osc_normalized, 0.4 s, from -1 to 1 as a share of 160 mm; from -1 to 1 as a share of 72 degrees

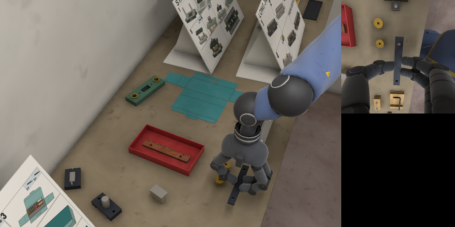R 434 59 77, 0 1 -100, -94 -33 0, 10, tips 0 -18 159, 15 15 160, -15 15 160. Base. Camera 86 670 987, 50 -52 -69, -73 -69 -1

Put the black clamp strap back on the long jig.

[0.115, -0.360, -0.001, 0.000, 0.000, 0.000, 1.00, 0.000, 0.000, 0.000, 0.000, 0.000, 0.000, 0.000, 0.000, 0.000, 0.000, 0.000, 0.000]
